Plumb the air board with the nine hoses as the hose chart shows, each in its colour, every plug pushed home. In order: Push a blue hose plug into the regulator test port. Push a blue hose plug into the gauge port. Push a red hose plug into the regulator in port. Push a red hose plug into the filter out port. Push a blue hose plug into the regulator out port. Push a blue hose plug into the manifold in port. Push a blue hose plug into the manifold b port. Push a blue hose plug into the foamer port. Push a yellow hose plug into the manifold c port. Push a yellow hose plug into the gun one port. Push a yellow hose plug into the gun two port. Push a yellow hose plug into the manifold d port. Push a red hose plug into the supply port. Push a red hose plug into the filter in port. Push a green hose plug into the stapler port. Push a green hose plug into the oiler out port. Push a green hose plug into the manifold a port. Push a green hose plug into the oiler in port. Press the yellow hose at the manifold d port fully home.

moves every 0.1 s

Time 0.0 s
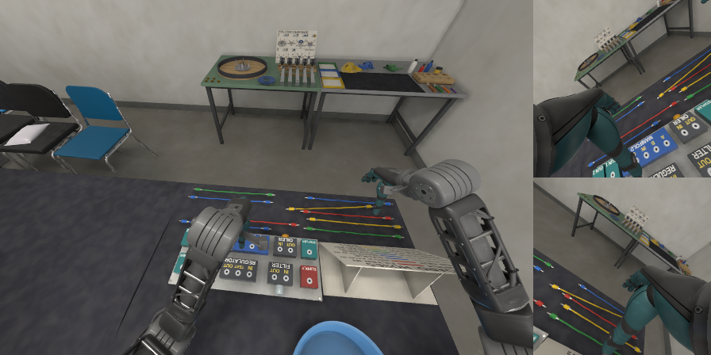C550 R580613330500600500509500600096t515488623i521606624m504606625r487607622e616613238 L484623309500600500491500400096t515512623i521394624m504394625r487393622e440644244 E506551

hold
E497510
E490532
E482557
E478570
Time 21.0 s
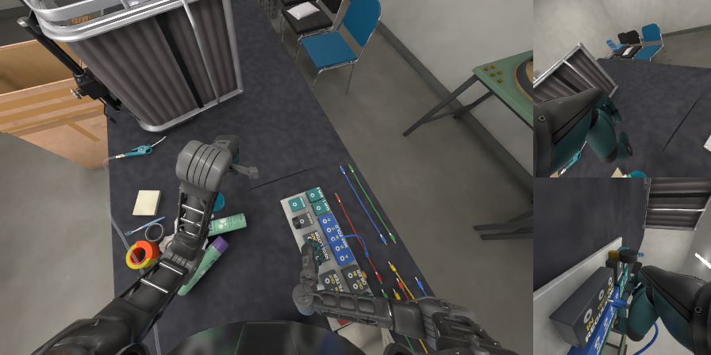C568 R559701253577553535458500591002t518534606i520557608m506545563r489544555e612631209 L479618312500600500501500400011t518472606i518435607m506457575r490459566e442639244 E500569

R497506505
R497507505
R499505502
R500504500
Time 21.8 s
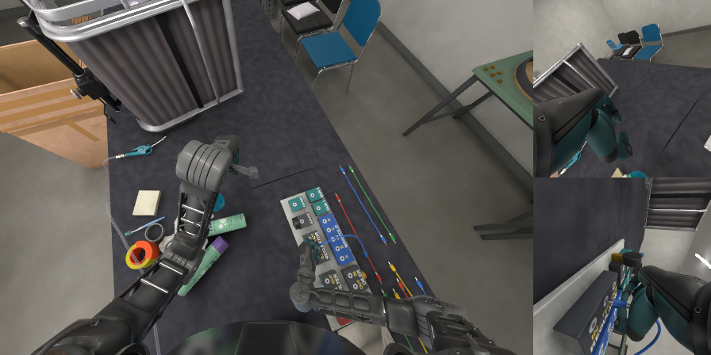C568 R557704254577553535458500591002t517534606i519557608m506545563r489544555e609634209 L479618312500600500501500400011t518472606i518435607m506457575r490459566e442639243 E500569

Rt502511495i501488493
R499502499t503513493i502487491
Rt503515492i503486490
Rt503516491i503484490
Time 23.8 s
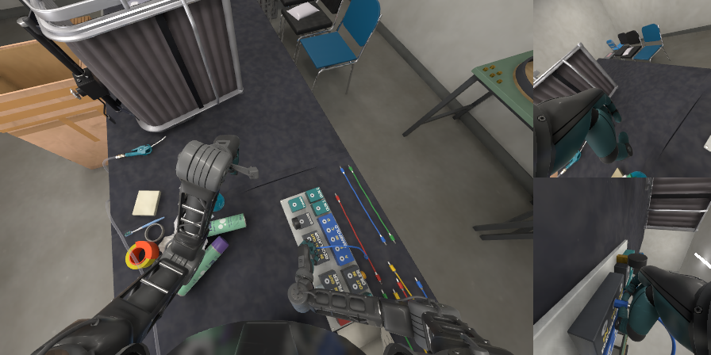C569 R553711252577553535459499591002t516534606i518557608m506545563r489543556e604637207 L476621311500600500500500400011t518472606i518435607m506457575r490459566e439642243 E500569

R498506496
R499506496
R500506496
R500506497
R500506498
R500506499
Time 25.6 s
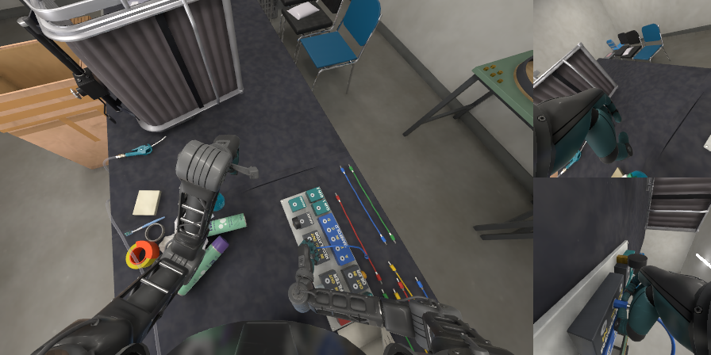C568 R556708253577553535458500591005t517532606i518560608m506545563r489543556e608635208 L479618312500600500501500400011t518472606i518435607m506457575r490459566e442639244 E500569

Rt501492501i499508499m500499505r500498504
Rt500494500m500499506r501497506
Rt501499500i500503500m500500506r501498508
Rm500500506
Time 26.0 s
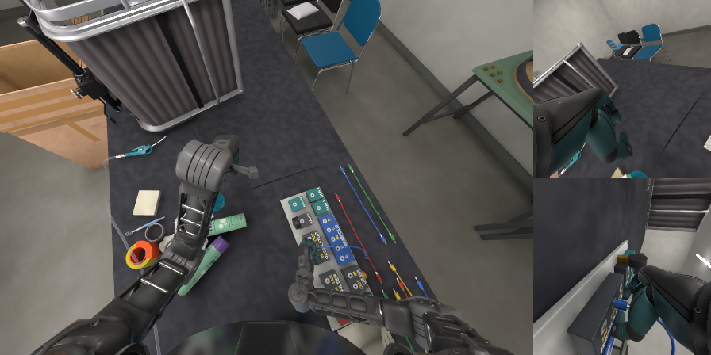C568 R556708253577553535458500591014t517526607i517566608m506544569r490540563e608635208 L479618312500600500501500400011t518472606i518435607m506457575r490459566e442639244 E500569

Rt500503500i500499500m500500505r500500504
Rm500499504r500500503
Rt500501500r500500503
Rm500500501
Rm500500501
R499500500
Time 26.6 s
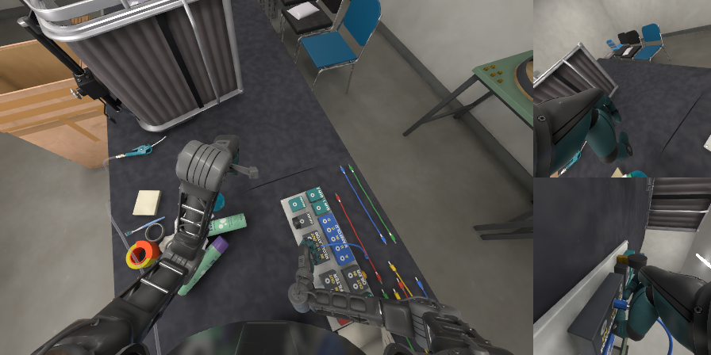C568 R556707253577553535458500591011t517529607i517566608m506543574r490540566e608635208 L479618312500600500501500400011t518472606i518435607m506457575r490459566e442639244 E500569

R494497498
R488493495e494503502
R479489488499500501500
R474487483498499504500r500500499
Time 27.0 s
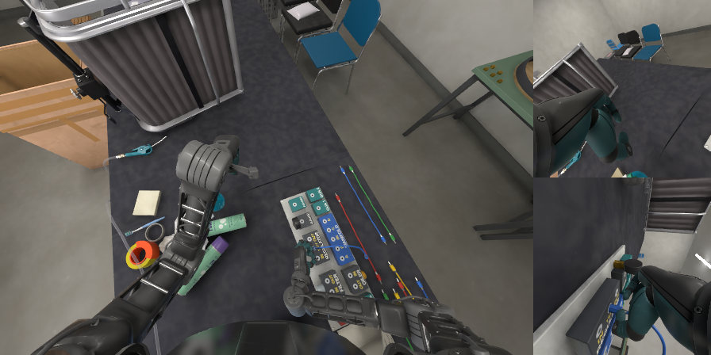C569 R547707249577554535459500591011t517529607i517566608m506543574r490540567e602638207 L476621311500600500500500400011t518472606i518435607m506457575r490459566e439642243 E500569

R474491476494494511500
R480495475491488517500
R490499478488484521500
R497502483486482522500
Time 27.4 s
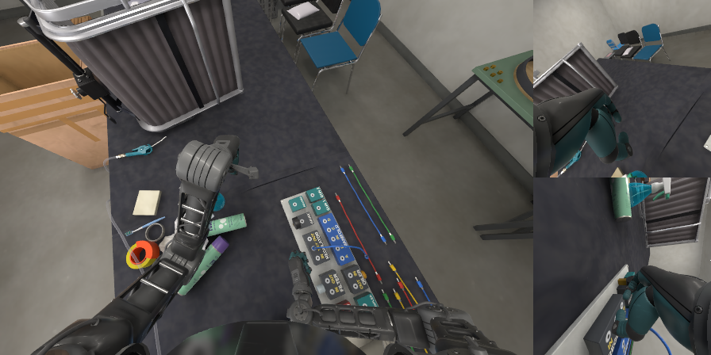C569 R539706241559572537446500584011t517529607i517566608m506543574r490540566e608634205 L476621311500600500500500400011t518472606i518435607m506457575r490459566e439642243 E500569

R502503487484482522500
R506504489482482521500
R510504490481481520500
R513504492481479517500
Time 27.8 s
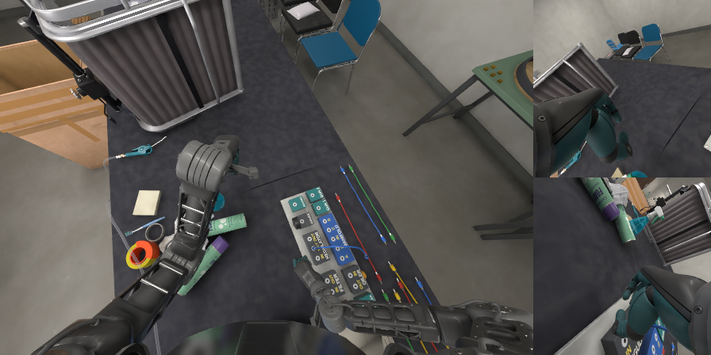C569 R540708234522594526424500565011t517529607i517566608m506543574r490540566e625619210 L476621311500600500500500400011t518472606i518435607m506457575r490459566e439642243 E500569

R519505494482476514500
R525505495484474510500
R532503496491471505500
R536501497498470502500
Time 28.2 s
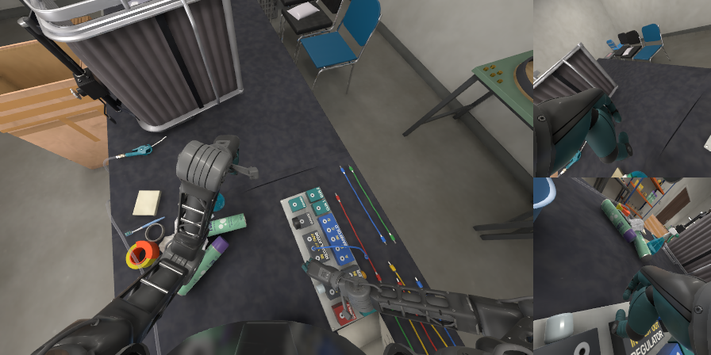C569 R550710232505599514405500532011t517529607i517566608m506543574r490540566e635601215 L476621311500600500500500400011t518472606i518435607m506457575r490459566e439642243 E500569

R539501499505470499500
R538500501509473499500
R528501502508481500500
R516501500504490500500
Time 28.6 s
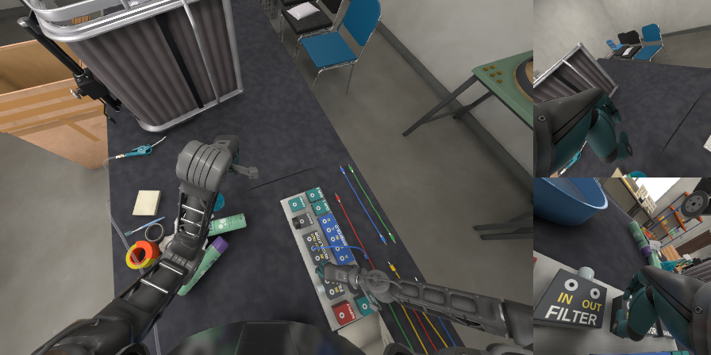C569 R562710233499597525400499500011t517529607i517566608m506543574r490540566e639591212 L476621311500600500500500400011t518472606i518435607m506457575r490459566e439642243 E500569

R508501500502495500500
R505500501501496500500
R506501500501496500500e500501490
R507501501502496500500e500501484
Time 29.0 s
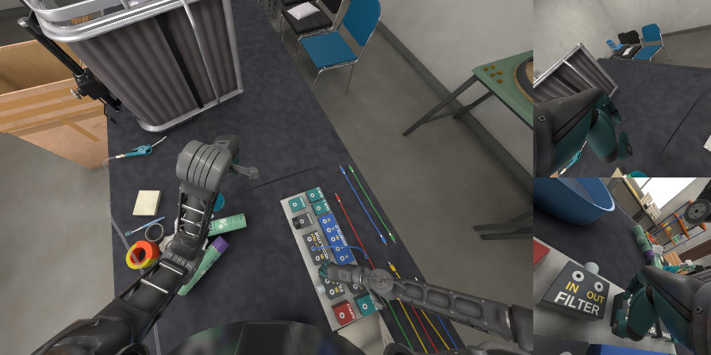C569 R565710233498596526400499493011t517529607i517566608m506543574r490540566e640590209 L476621311500600500500500400011t518472606i518435607m506457575r490459566e439642243 E500569

R509501499502496500500e500499482
R509500500502496500500e500498487
R508500502502496500500e500498491
R507500502502496500500e500498494
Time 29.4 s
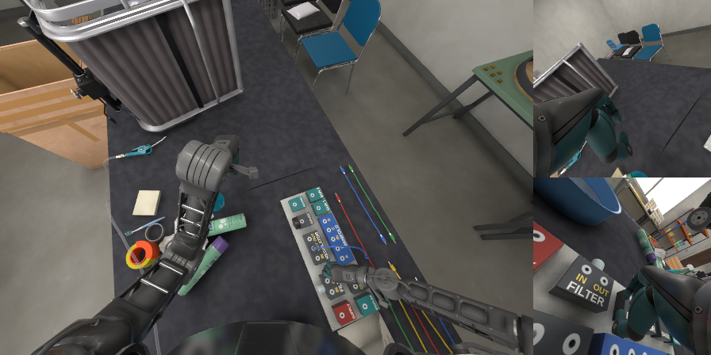C569 R568710233496596529401500488011t517529607i517566608m506543574r490540566e640589204 L476621311500600500500500400011t518472606i518435607m506457575r490459566e439642243 E500569

R508500501502496500500
R508500500502496500500
R510500501502494500500
R523500503502487500500
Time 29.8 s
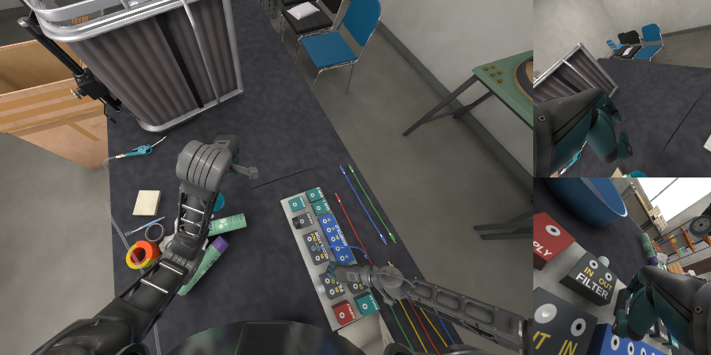C569 R572710233493595531402500480011t517529607i517566608m506543574r490540566e640588202 L476621311500600500500500400011t518472606i518435607m506457575r490459566e439642243 E500569

R540500507503479501500
R552499511502474501500
R554498513500472500500
R551499515499473499500
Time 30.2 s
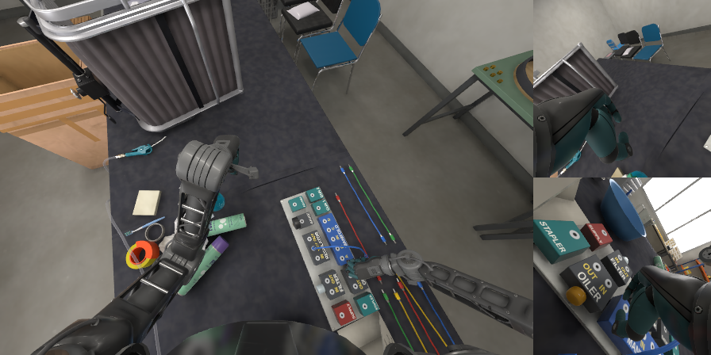C569 R592709238481594528416500446011t517529607i517566608m506543574r490540566e641584205 L476621311500600500500500400011t518472606i518435607m506457575r490459566e439642243 E500569

R548501515499474499500
R541502512499477499500
R534502508499481499500
R523504505499487499500
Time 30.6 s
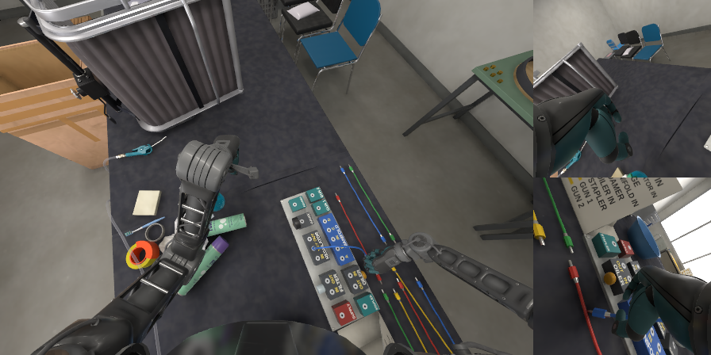C569 R607710242474594521436500423011t517529607i517566608m506543574r490540566e640588206 L476621311500600500500500400011t518472606i518435607m506457575r490459566e439642243 E500569

R514506503500492499500
R506505502500496500500
hold
hold
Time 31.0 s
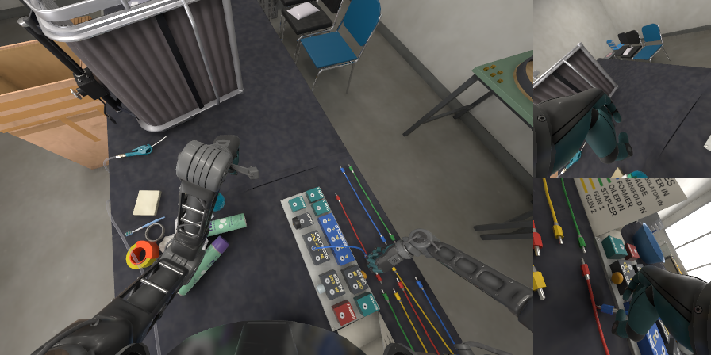C569 R610711243473594519440499420011t517529607i517566608m506543574r490540566e639592206 L476621311500600500500500400011t518472606i518435607m506457575r490459566e439642243 E500569

hold
R499505500500498500500
R499510502501495500500
R500514503501491501500
R501516504502490502500
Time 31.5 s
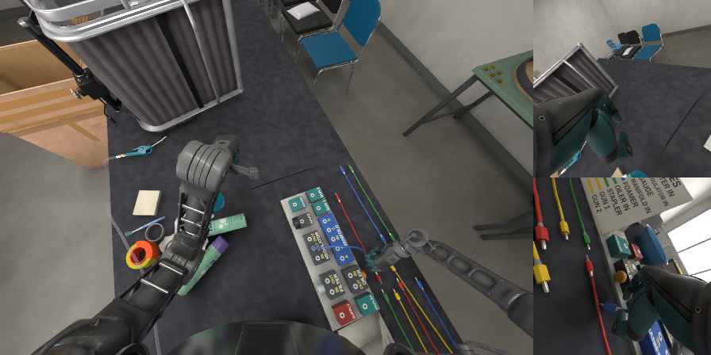C569 R610715243471594518446500416011t517529607i517566608m506543574r490540566e637597206 L476621311500600500500500400011t518472606i518435607m506457575r490459566e439642243 E500569

R501517502501493501500
R501515500
R501511499
R502507499500500500500
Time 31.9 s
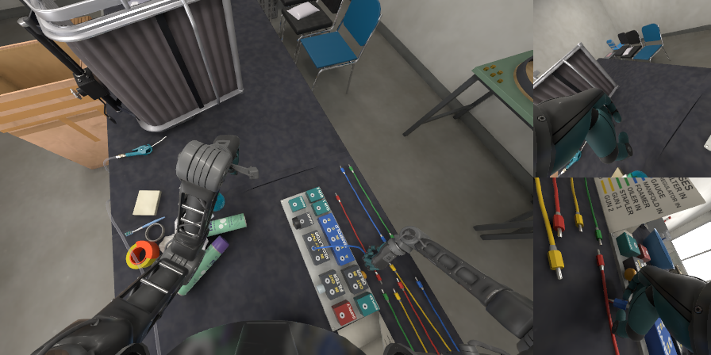C569 R611717243469594518450500413011t517529607i517566608m506543574r490540566e635600205 L478617311500600500499500400011t518472606i518435607m506457575r490459566e440638243 E500569

R501504499
hold
hold
hold
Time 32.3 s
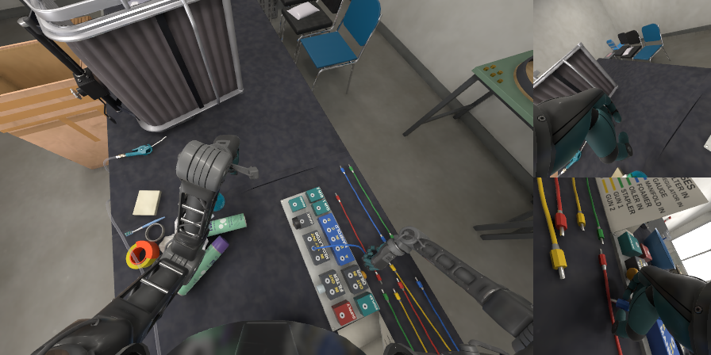C569 R610722244469594517451500413011t517529607i517566608m506543574r490540566e634605206 L476621311500600500500500400011t518472606i518435607m506457575r490459566e439642243 E500569

R499501500t500505500i501495500
R497502500
Ri501495500
Ri500495500
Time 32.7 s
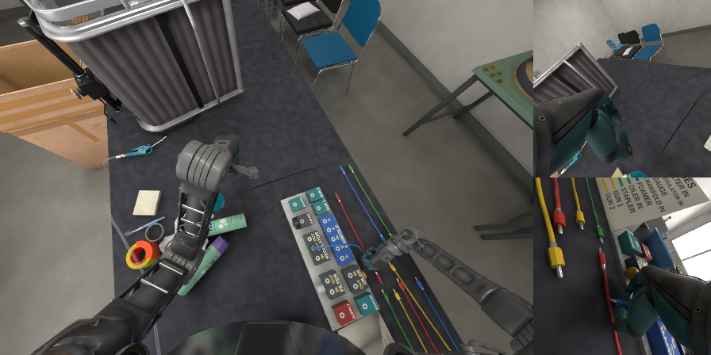C569 R609722243469594517451500413004t518533607i518561608m506543574r490540566e634605206 L476621311500600500500500400011t518472606i518435607m506457575r490459566e439642243 E500569

Ri500495500
Rt500500498i500497498
Rt501507495i502492494m500500497r500500498
R500499500t502515491i503486490r500500497
